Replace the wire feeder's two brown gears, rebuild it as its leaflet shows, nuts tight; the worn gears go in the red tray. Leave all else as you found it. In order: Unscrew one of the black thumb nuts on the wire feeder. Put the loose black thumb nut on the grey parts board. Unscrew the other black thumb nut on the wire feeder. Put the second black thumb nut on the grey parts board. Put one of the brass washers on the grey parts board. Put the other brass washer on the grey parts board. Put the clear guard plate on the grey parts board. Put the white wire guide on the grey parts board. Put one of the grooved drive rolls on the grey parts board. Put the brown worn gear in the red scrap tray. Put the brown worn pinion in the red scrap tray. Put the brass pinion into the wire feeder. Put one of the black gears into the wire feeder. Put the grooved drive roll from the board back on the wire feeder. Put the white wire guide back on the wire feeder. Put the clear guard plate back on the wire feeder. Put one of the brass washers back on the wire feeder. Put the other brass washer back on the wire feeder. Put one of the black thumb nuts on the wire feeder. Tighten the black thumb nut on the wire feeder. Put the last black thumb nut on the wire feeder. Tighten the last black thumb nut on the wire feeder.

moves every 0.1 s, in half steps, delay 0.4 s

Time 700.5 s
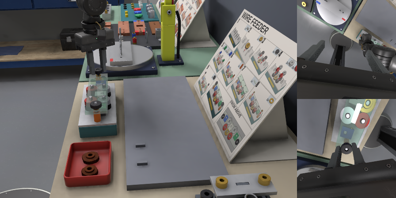C528 R458605489500600500420500440028e485514440 L456519528500600500539500408110e401434564

R500500500500576500500
R500500500500576500500
R500500500500576500500
R500500500500576500500
R500500500500570500500
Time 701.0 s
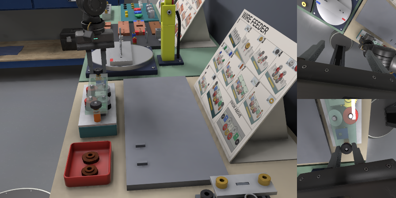C528 R458605489500600500400500492028e485516439 L456519528500600500539500408110e401434564

R500500500500544500500
hold
hold
R500500500500500500516
hold
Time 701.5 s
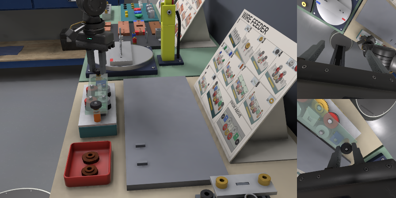C528 R458605489500600500415500553028e485518439 L456519528500600500539500408110e401434564

hold
hold
hold
hold
hold
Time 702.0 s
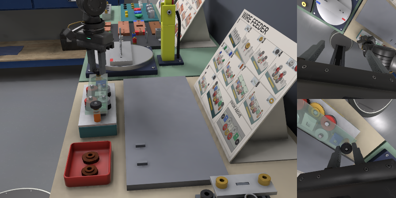C528 R458605489500600500417500555043e485518439 L456519528500600500539500408110e401434564

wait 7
R500500500500494500500
R500500500500472500500
R500500500500448500500
R500500500500436500500
R500500500500436500500
R500498500500436500500
R498498501500434500500
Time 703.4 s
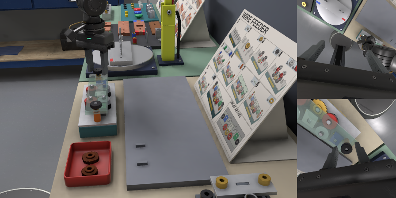C528 R458605489500600500408500539044e485518439 L456519528500600500539500408110e401434564

R498500501500434500500
R500500500499436498500
R500500500499436498500
R500500500500434500500
R500500500498434501500
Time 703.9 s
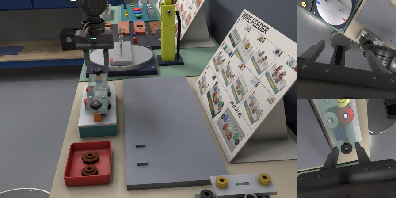C528 R458605489500600500402500482044e485517439 L456519528500600500539500408110e401434564

R500500500500434500500
R500500500500436500500
R500500500500436500500
R500498500500436500500
R500498500500434500500
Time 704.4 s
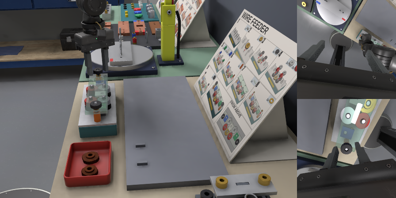C528 R458605489500600500428500431044e485517440 L456519528500600500539500408110e401434564

R500500500500434500500
R498500501500436500500
R500500500500436500500
R500500500500434500500
R500500500500434500500
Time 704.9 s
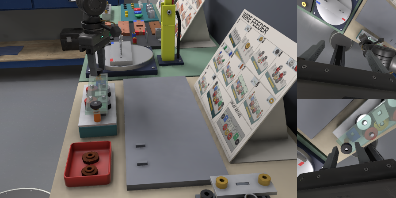C528 R458605489500600500478500403044e485516440 L456519528500600500539500408110e401434564

R500500500499434498500
R499500498499436498500
R499500498500436500500
R500500500500436500500
R501500502500436500500
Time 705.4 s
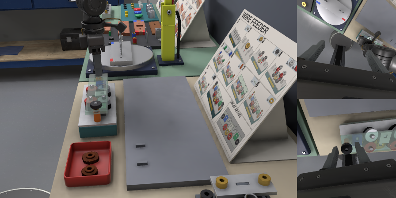C528 R458605489501600500535500406044e485516440 L456519528500600500539500408110e401434564

R499500503500440500500
R500498500500462500500
R500498500
hold
hold
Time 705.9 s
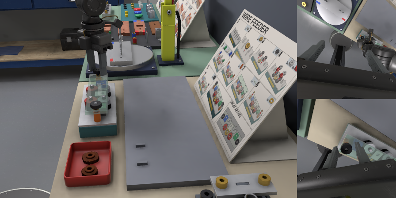C528 R458605489501600500580499440044e485515440 L456519528500600500539500408110e401434564

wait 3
R498500501500500500497
hold
R500500500
R500500500500500500497
hold
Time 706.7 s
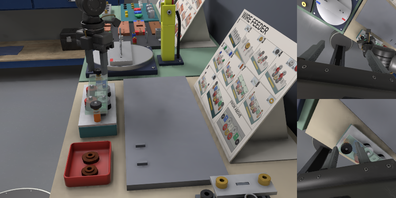C528 R458605489501600500583499445044e485515440 L456519528500600500539500408110e401434564

R500500500500500500497
hold
R500500500500500500497
hold
R500500500500500500497
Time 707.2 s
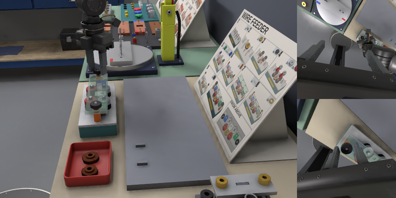C528 R458605489501600500583499445035e485515440 L456519528500600500539500408110e401434564

hold
R500500500500500500497
hold
R500500500500500500497
hold
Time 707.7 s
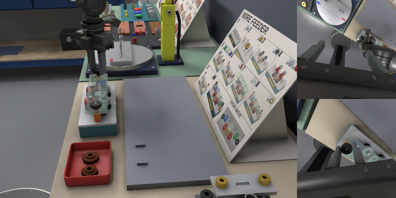C528 R458605489501600500583499445029e485515440 L456519528500600500539500408110e401434564

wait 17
R500500500500508500500
R500500500500536500500
R500500500500566500500
R500500500500582500500
R500500500500584500500
R500500500500584500500
R500500500500584500500
R500500500500586500500
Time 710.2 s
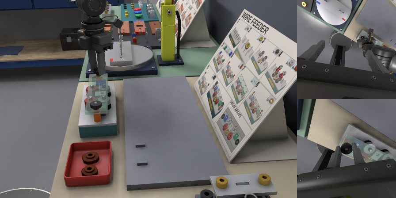C528 R458605489501600500562499422029e485516440 L456519528500600500539500408110e401434564

R500500500500584500500
R500500500500584500500
R500500500502584499500
R500500500502584499500
R500500500500584500500
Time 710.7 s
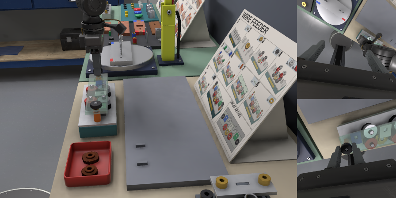C528 R458605489501600499492499400029e485518439 L456519528500600500539500408110e401434564

R498500501500584500500
R498500501500584500500
R498500501500584500500
R500500500502584499500
R500500500502584499500
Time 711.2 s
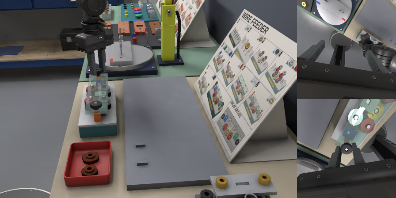C528 R458605489500600499427500432029e484521439 L456519528500600500539500408110e401434564

R500500500500584500500
R500500500500584500500
R500500500500584500500
R500500500502578499500
R500500500502548499500
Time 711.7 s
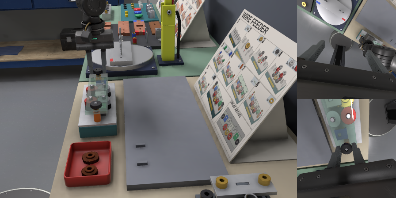C528 R458605489500600500400500500029e484523438 L456519528500600500539500408110e401434564

hold
R500500500500502500500
hold
R500500500500500500516
hold
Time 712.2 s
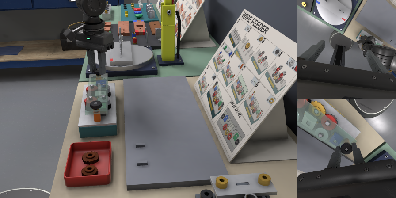C528 R458605489500600500417500555029e484524438 L456519528500600500539500408110e401434564

hold
hold
hold
hold
hold
hold
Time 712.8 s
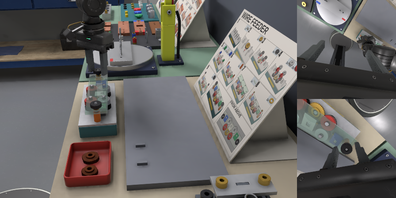C528 R458605489500600500417500555045e484524438 L456519528500600500539500408110e401434564

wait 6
R500500500500494500500
R500500500500472500500
R500500500500450500500
R500500500500436500500
R498500501500434500500
R498498501500434500500
R500498500500434500500
R500500500500434500500
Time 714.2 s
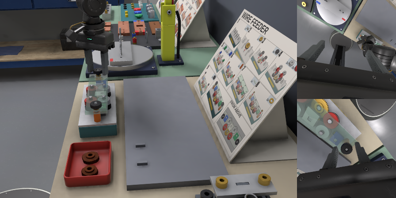C528 R458605489500600500406500534045e484524437 L456519528500600500539500408110e401434564

R500500500500436500500
R500500500499436498500
R500500500499436498500
R500500500498434501500
R500500500498434501500
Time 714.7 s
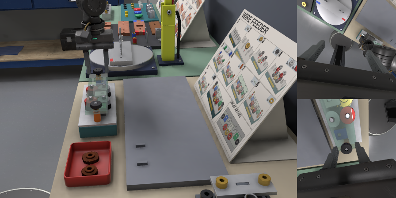C528 R458605489500600500403500476045e484523437 L456519528500600500539500408110e401434564

R500500500500436500500
R498500501500436500500
R500500500500436500500
R500500500500434500500
R500500500500434500500
